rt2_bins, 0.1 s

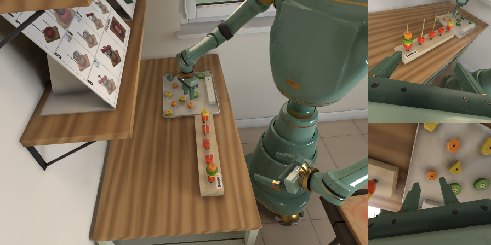R 357 -406 856, 0 0 -100, -10 -100 0, 41. L 486 162 972, 5 -89 -45, -100 -5 0, 110. Camera 986 400 1719, -41 -56 -72, -77 64 -6

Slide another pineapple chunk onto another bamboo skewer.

0 127 124 126 128 128 113 161 128 128 128 128 128 128 0
